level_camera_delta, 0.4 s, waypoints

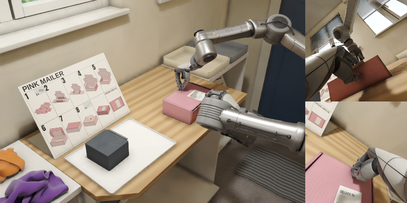R 141 700 1273, 0 100 -1, -72 1 69, 0, tips 18 47 133, 26 54 135, 6 53 134, -11 47 60. L 266 729 1194, -69 41 59, 36 91 -21, 24, tips 16 -33 134, 26 -73 136, 7 -73 136, -11 -44 71. Base. Camera 1591, 0 52 85, 100 0 0

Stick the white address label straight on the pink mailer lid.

R500504501499500499500t501512495i498493497m500498499r500499500 L498499501496498500488t499505500i498506497m500509496r500500499 B500500500
